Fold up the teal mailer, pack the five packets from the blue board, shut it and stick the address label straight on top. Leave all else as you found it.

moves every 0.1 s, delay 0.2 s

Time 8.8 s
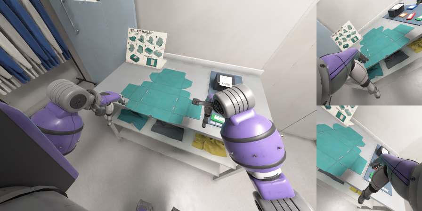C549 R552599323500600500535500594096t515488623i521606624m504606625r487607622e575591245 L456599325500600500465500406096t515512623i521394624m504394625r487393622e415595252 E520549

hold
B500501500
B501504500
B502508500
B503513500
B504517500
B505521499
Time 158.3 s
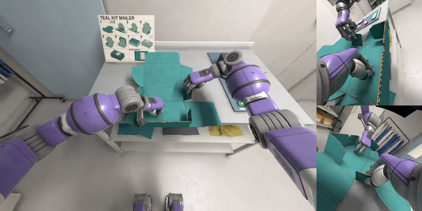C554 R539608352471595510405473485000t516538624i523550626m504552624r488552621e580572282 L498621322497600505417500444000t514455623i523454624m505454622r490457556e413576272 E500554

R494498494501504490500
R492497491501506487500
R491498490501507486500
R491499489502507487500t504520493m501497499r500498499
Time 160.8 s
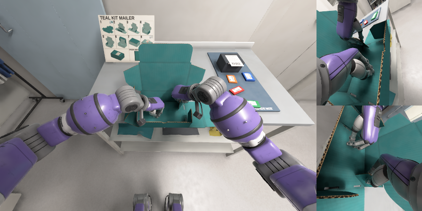C554 R529611337524592532415504552000t515539624i521550626m504551624r488551621e584588258 L498621322497600505417500444000t514455623i523454624m505454622r490457556e413576272 E500554

hold
Rm499490494
R500504499500500500500
R500504498503500500500
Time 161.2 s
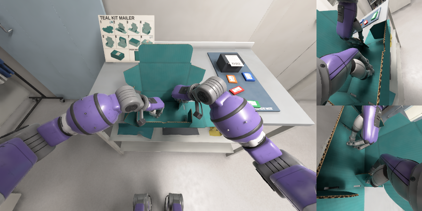C554 R529611337524592532415504552000t515539624i521550626m505551623r488551621e584588258 L498621322497600505417500444000t514455623i523454624m505454622r490457556e413576272 E500554

R500504498503500500500m502493496r500497499
hold
hold
L500495500
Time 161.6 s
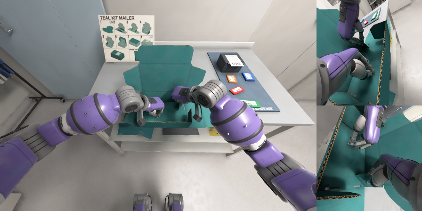C554 R529612337524590536415502552000t515539624i521550626m503551623r487551621e585589256 L498621322497600505417500444000t514455623i523454624m505454622r490457556e413576272 E500554

L502484501
L504473504
L504471503
L504471503
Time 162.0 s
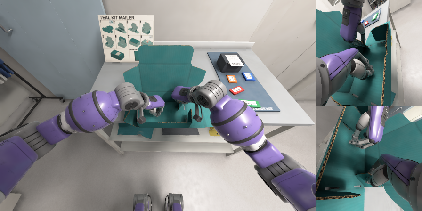C554 R528612337524590536415502552000t515539624i521550626m503551623r487551621e585589256 L498615323497600504417500444000t514455623i523454624m505454622r490457556e413574274 E500554

L503474503
L502483502
hold
hold
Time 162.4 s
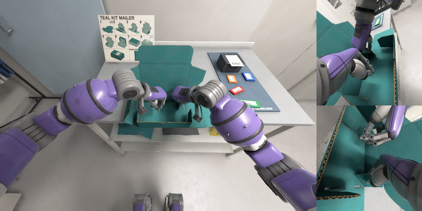C554 R528612337524590536415502552000t515539624i521550626m503551623r487551621e585589256 L500604324497600504417500444000t514455623i523454624m505454622r490457556e414571278 E500554

hold
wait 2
Rm502491496 L495481500t505471483i496511494m499510494
L490461500t502492495i499497500m501494500r500501504
L487451501t501518501i501476502m501475503r500502508
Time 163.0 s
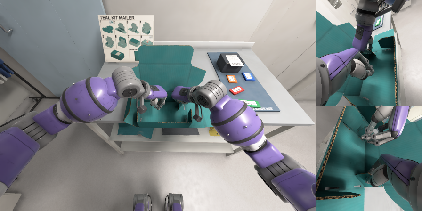C554 R528612337524590536415502552000t515539624i521550626m504551623r487551621e585589256 L499602323497600504417500444000t514455623i523453624m506454622r490457556e414570278 E500554

Rt505538478m499490494r501497499 L484456500500501499500t500532502i503471501m501471503r500501507
L472470499503505495500t499533504i502475501r500501505
L459483498506508490500t499519501i499486500m500486501r500501503
Rm503493496 L452491497507510488500t500507500
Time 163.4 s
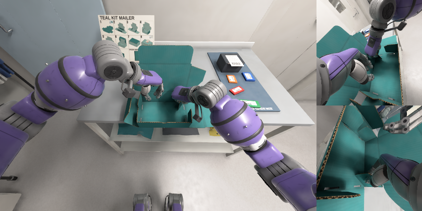C554 R528612336524590536415502552000t515539624i521550626m502550623r488551621e585589256 L491584323500600507416504446039t515480625i525425626m507427625r490459564e406562279 E500554

L452493498507510488500e454481452
L458497499507509488500
Rm502491495 L464502500506507487500
L472507501506505485500
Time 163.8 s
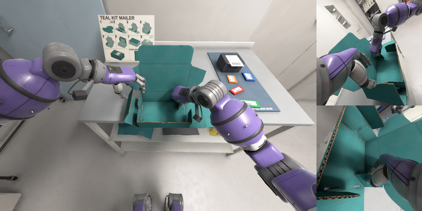C554 R528612337524590536415502552000t515539624i521550626m504551624r488551621e585589256 L473580323519597516412524460052t515487625i523420626m507420625r490460566e388555259 E500554

L477511502506503485500
L479514502506502484500
Rt505538479m499490494 L480514503505502484500
L479514503506503485500
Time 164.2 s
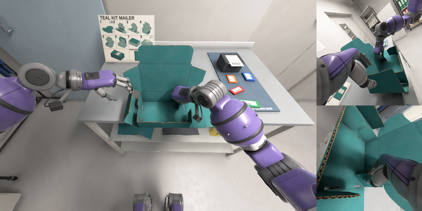C554 R528612337524590536415502552000t515539624i521550626m505551624r488551621e585589256 L462585324543587524419549469052t515487625i523420626m507420625r490460566e382554246 E500554

L481513502506503486500
Rm503492496 L488508501504502490500
L497503501
L501501501500500500500
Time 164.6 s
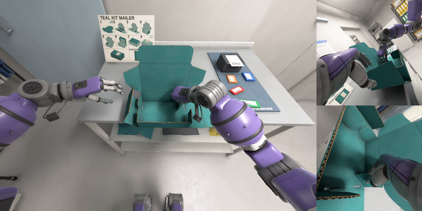C554 R528612337524590536415502552000t515539624i521550626m502551623r488551621e585589256 L456588324558577528428564475052t515487625i523420626m507420625r490460566e385563239 E500554

Ri497474486m501490494 L501501500
L501504499500500499500
L504521499502502494500e511519499
L509540499503505490500e524536501
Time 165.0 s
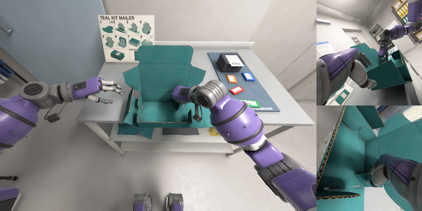C554 R528612337524590536415502552000t515539624i521550626m505551624r488551621e585589256 L456589325559576528428565475052t515487625i523420626m507420625r490460566e385564239 E500554

L513543499503505489500e529539503
L515533499503504491500
L516516499502502495500
L518502500
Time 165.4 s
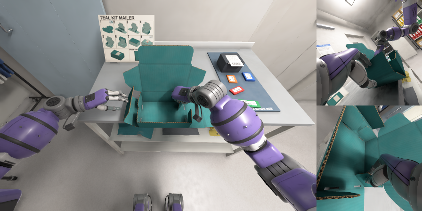C554 R528612336524590536415502552000t515539624i521550626m505551623r488551621e585589256 L461603324571565527437576482052t515487625i523419626m507420625r490460566e396578240 E500554

L519495500i501501499
L519494500
L519496500499501503500
L519498500498502507500i500499500
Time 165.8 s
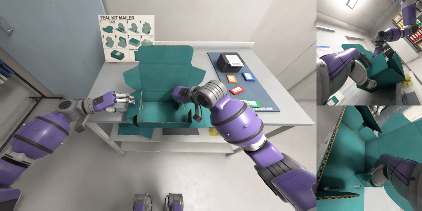C554 R528612337524590536415502552000t515539624i521550626m505551623r488551621e585589256 L469603324572564527438577483052t515487625i524420625m507420625r490460566e398580241 E500554

L520500500498502509500
L519500501498502510500e494488517
L516501501497503513500
L511501501496503516500t500499500
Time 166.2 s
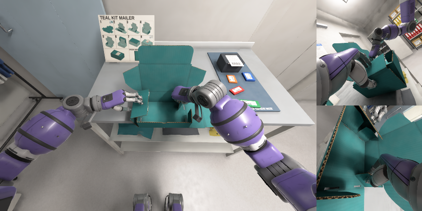C554 R528612337524590536415502552000t515539624i521550626m505551623r488551621e585589256 L477603324564573523429568483053t515488625i524419625m507420625r490460566e397577246 E500554

L508501501496502517500
L507501501496502517500
L506502501497502517500t500498500
L506503500497502517500t501498499m499499500
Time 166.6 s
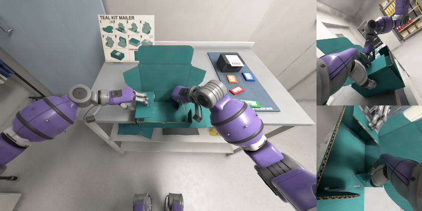C554 R528612336524590536415502552000t515539624i521550626m505551623r488551621e585589256 L480604324545588516414548483053t515487625i524419625m507420625r490460566e394569256 E500554

L506503500497503518500
L506503500496503518500
L505504501497502517500
L505504500497502517500
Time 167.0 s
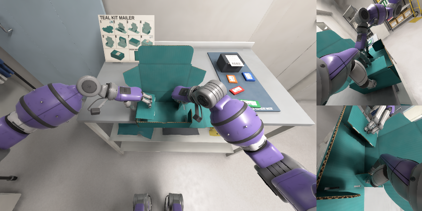C554 R528612336524590536415502552000t515539624i521550626m505551623r488551621e585589256 L482606324519598510403520484052t515486624i524419625m506419625r490460566e397564265 E500554

L504505500498502518500t500500501
L504505500498502517500m501501500
L503503500498501510500
L501501500499501504500
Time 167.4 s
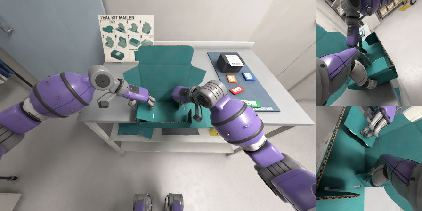C554 R528612336524590536415502552000t515539624i521550626m505551623r488551621e585589256 L483608324497600507401498487052t515486624i524419625m506419625r490460566e403563274 E500554

hold
hold
Lt499500500
hold
Lm500501500
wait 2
L498501499t500495500i500506501
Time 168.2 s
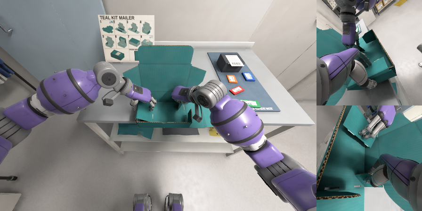C554 R528612336524590536415502552000t515539624i521550626m505551623r488551621e585589256 L483608324493600506401494488052t515487625i524419625m506419625r490460566e404562276 E500554

L496502498500501500500t500489500i500511500
L495503499t500488500i500512500
L495503499500501500500t501495499i499503499m500503499
L496503499500501500500t501496498i499501499m500504499r500500499
L496502499500502500500t501494498i499505499m500507499r500500498
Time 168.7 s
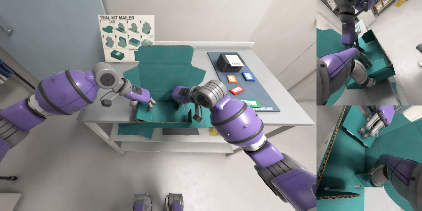C554 R528612336524590536415502552000t515539624i521550626m505551623r488551621e585589256 L481609323494600506401495489039t514478625i524427626m506420625r490460566e403562274 E500554

L495502499
L495503499500501500500
L496503499500501500500r500499499
L496503499t500498500m500502500
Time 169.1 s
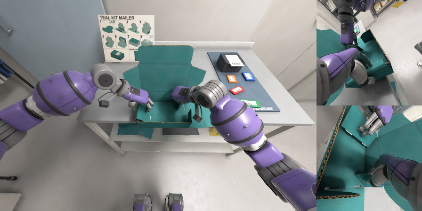C554 R528612336524590536415502552000t515539624i521550626m505551623r488551621e585589256 L480609323494600507401495491031t515473623i523428625m506426624r490460564e401562273 E500554

L495503499500501501500
hold
hold
L497502500
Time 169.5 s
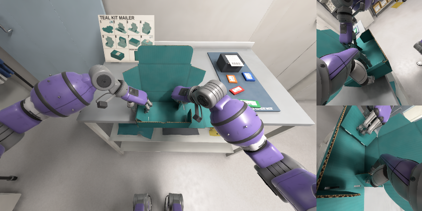C554 R528611336524590536415502552000t515539624i521550626m505551623r488551621e585589256 L479610322494600507400495492029t515471623i523428625m506426625r490459563e401562273 E500554

L497503500
L498504500
L498506500
L498508500
L498510500e499499500
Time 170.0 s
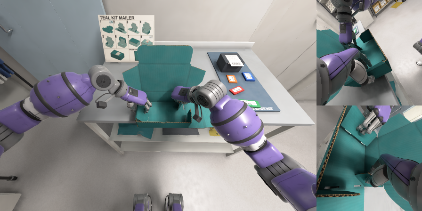C554 R528611336524590536415502552000t515539624i521550626m505551623r488551621e585589256 L478610322494600507400495492029t515471623i523428625m506427624r490459563e401562273 E500554

L497510500
L496510500
L496510500499500501500
L496511500
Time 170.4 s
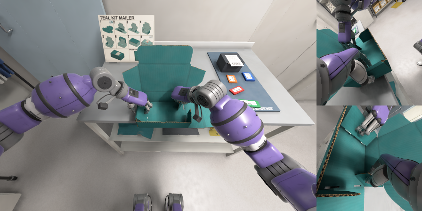C554 R528611336524590536415502552000t515539624i521550626m505551623r488551621e585589256 L479612322495600507400496492029t515471623i523428625m506426624r490459563e401562273 E500554

L496512500
L496513500
L495513499499500502500
hold
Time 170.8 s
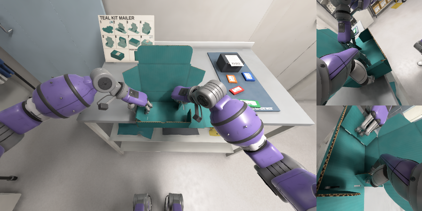C554 R528612336523590536415502552000t515539624i521550626m505551624r488551621e585589256 L479613323496600507400496492029t515472623i523428625m506426624r490459561e401562273 E500554

L495512499
hold
hold
Rt505537480
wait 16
L494509499
L493507499
L493505499
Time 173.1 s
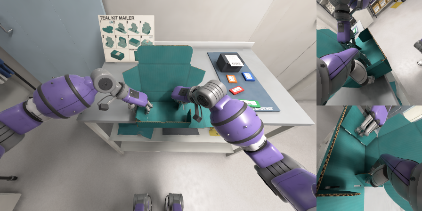C554 R528611336523590536415502552000t515539624i521550626m505551623r488551621e585589256 L479613323495600508400496493030t515472623i523428625m506426624r490458560e401562273 E500554

L494503499
L495502499
L496502500
L496501500
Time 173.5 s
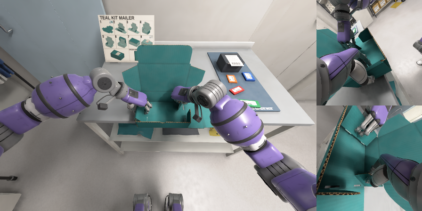C554 R528611336523590536415502552000t515539624i521550626m505551624r488552621e585589256 L478612322495600507400495493030t515472623i523427625m506425625r490458562e400562273 E500554

L497501500
L497501500
hold
hold
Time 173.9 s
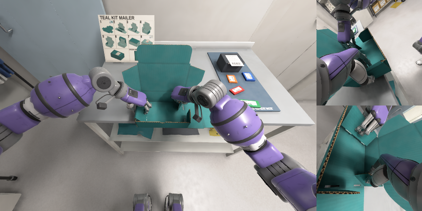C554 R528611336523590536415502552000t515539624i521550626m504551623r488552622e585589256 L478612322494600507400495492030t515471623i523427626m506425625r490459563e400562273 E500554

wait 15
Rm500489493r501495498
hold
hold
Rm501490494
hold
hold
hold
Rt504536480m500488493
hold
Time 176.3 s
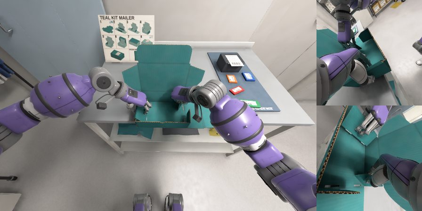C554 R528611336523590536415502552000t515539624i521550626m505551623r488552622e585589256 L478612322494600507400495492030t515471623i523427626m506425625r490459563e400562273 E500554

Rm501490494
Rm503495497
Rm502493496
Rm500489494
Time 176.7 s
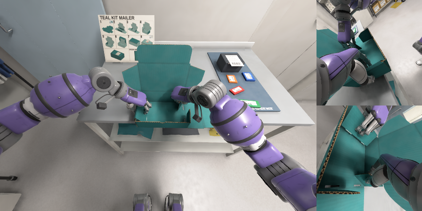C554 R528611336523590536415502552000t515539624i521550626m505552623r488552622e585589256 L478612322494600507400495492030t515471623i523427626m506425625r490459563e400562273 E500554

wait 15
Rt505536481r501494497
L497502500500501500500t500503501i500504500m500502500r500501501
L496502501t500508501i500500499m499500500r500500502
L495502501t500510501i500498500m500499500r500501503
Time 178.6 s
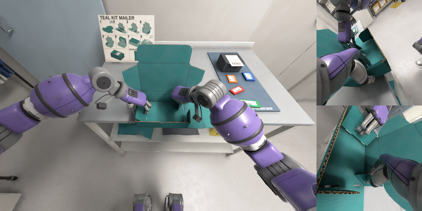C554 R528611336523590536415502552000t515539624i521550625m505551623r488552621e585589256 L478612322495600507400495493031t515472623i523426626m506425625r490459563e400562272 E500554

L496502501499500501500t500508501i500498500m500499500r500500502
Lr500500502
Lt500502500r500501502
Lm500502500
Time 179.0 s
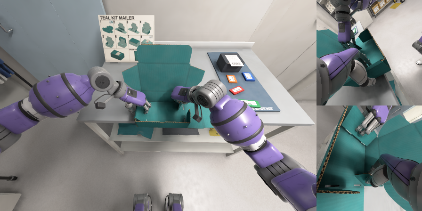C554 R528611336523590536415502552000t515539624i521550625m505551623r488552621e585589256 L477611323495600507400495494045t515482625i524422626m506422626r490459565e400561273 E500554

Lt500496500m500501500
Lt500495500
Lr500500501
Lt500496500
Lt500496500
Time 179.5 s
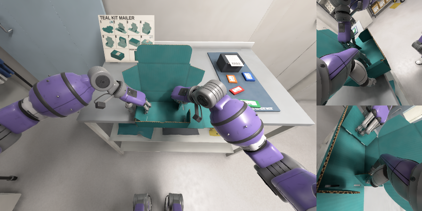C554 R528611336523590536415502552000t515539624i521550625m505551623r488552621e585589256 L477611323494600507400495494041t515478624i524422626m506422626r490460565e400561273 E500554

Lt500496500
Lt500496500
Lt500496500
hold
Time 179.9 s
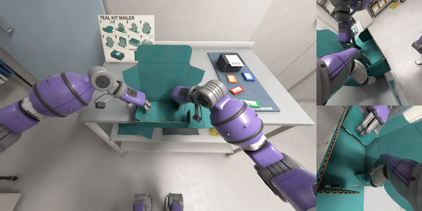C554 R528611336523590536415502552000t515539624i521550625m505551623r488552621e585589256 L477611323494600507400495494037t515474624i524422626m506422626r490459565e400561273 E500554

Lt500497500
Lt499497500
hold
Lt500497500
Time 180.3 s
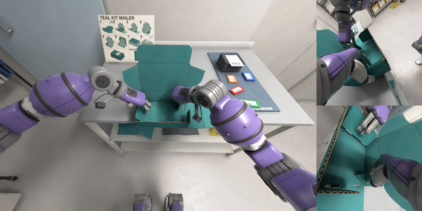C554 R528611336523590536415502552000t515539624i521550625m505551623r488552621e585589256 L477611323494600507400495494033t515470624i524422626m506422626r490459565e400561273 E500554

Lt500497500
Lt500497500
Lt500497500
Lt501494498i500505499m500505499
Lr500500499
Lt501494498i500505499m500505499
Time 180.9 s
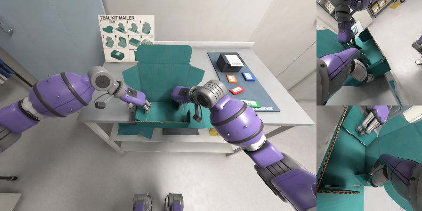C554 R528611336523590536415502552000t515539624i521550625m505551623r488552621e585589256 L477611323494600507400495494029t515466625i524423626m506422626r490459565e400561273 E500554

Lt501493498i499505500m500505499r500500499
Lt500492498m500505499r500500499
Lt501491497i499506499m500506498
Lt501490497r500500499
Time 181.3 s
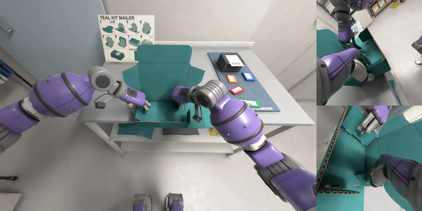C554 R528611336523590536415502552000t515539624i521550625m505551623r488552621e585589256 L477612323494600507400495494026t515465624i524424626m507423625r490459563e400561273 E500554

Lt501490497i500507499m499507499
Lt501489496m499507499r500501499
Lt501488496i499507499
Lt501487495i499508499m500508498r500500499
